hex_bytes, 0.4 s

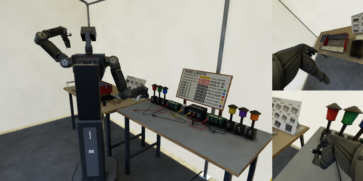R 77 650 1930, -37 84 40, 73 0 68, 3, tips 14 27 90, 16 47 92, 5 38 53, -8 36 47, -18 35 43. L -744 105 2051, 0 100 0, 6 0 -100, 81, tips 13 10 103, 18 -89 104, 3 -90 105, -11 -90 102, -24 -88 86. Base. Camera 1570, 0 28 96, 100 0 0

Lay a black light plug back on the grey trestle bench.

86D80283780A8007F7FFF8008008008008008008008008008008008008008008008038057FE800800800000800800800800800800800800800800800800800800800800800800
